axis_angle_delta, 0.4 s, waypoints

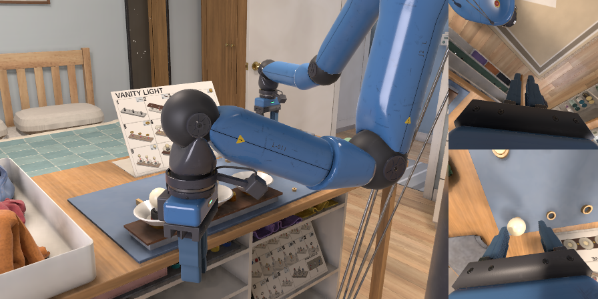R 418 -623 900, 0 1 -100, 59 81 1, 62. L 370 420 967, 0 0 -100, 0 100 0, 14. Base. Camera 199 927 1319, 23 -92 -31, -97 -24 0

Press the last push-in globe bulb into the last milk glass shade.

right position: -0.2 -2.7 -0.3; rotation: -0.99 -0.11 0.01 0.5
left position: 0.0 0.0 0.0
base: 0.0 0.0 0.0
